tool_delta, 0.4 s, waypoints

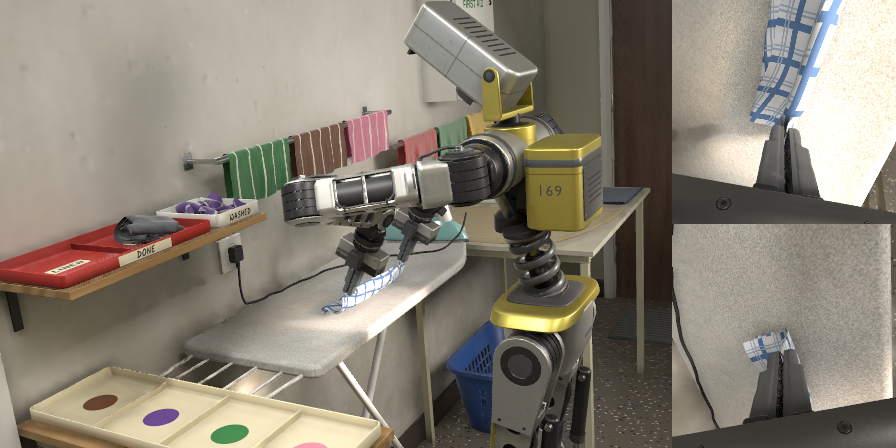R 119 571 1918, -39 89 24, 75 46 -48, 2. L -26 571 1701, -38 89 24, 75 46 -47, 3. Base. Camera 1513, -2 24 97, 99 10 0

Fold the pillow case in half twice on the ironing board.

R501539510519500500498 L501538510519500500502 B500500500
